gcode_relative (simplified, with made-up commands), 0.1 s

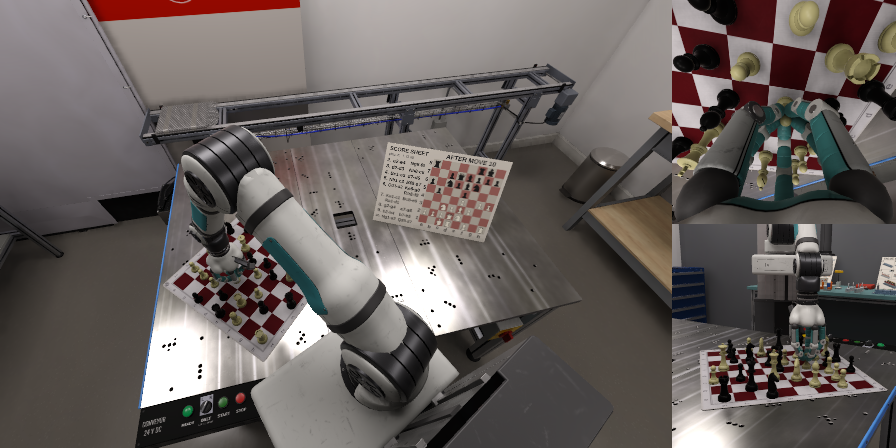R 578 143 44, 0 0 -100, 39 92 0, 12, tips 0 -12 148, 14 -4 147, 9 13 147, -8 12 148, -12 -3 147. Base. Camera 4 144 902, 50 -36 -78, -58 -81 0

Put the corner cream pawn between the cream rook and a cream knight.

G91 G1 X0.0 Y0.0 Z0.0 A0.0 B0.0 C0.0 S18.1
M100 (thumb) 0.0 -4.5 -0.5
M100 (index) 3.6 -1.5 -0.1
M100 (middle) 2.2 3.1 0.0
M100 (ring) -1.6 2.7 0.0
M100 (little) -2.6 -1.5 -0.1
